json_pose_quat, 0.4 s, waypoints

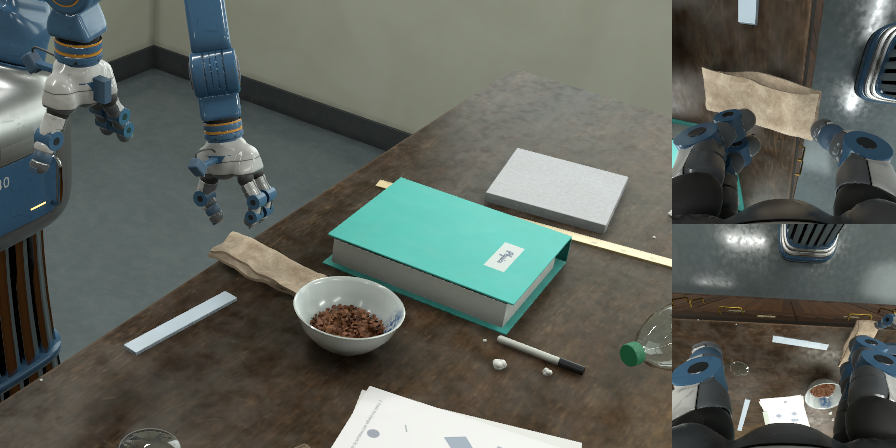R 486 -174 1169, 0 0 -100, 0 100 0, 115, tips 0 -72 116, 15 70 117, -15 70 117. L 551 100 974, 31 -9 -95, -95 -11 -30, 50, tips 0 37 116, 16 -35 118, -15 -35 118. Camera 1430 -1161 1833, -42 76 -49, 84 53 10
{"right": {"position": [0.486, -0.174, 1.169], "rotation": [0.001, 0.000, -1.000, 0.000], "gripper": 0.115, "thumb": [0.000, -0.072, 0.116], "index": [0.015, 0.070, 0.117], "middle": [-0.015, 0.070, 0.117]}, "left": {"position": [0.551, 0.100, 0.974], "rotation": [0.072, -0.731, 0.664, -0.144], "gripper": 0.050, "thumb": [0.000, 0.037, 0.116], "index": [0.016, -0.035, 0.118], "middle": [-0.015, -0.035, 0.118]}}

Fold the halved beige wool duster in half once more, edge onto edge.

{"right": {"rotation": [0.000, 0.000, -1.000, 0.000]}, "left": {"position": [0.516, 0.101, 0.988], "rotation": [0.100, -0.860, 0.460, -0.196], "gripper": 0.051, "middle": [-0.015, -0.036, 0.118]}}
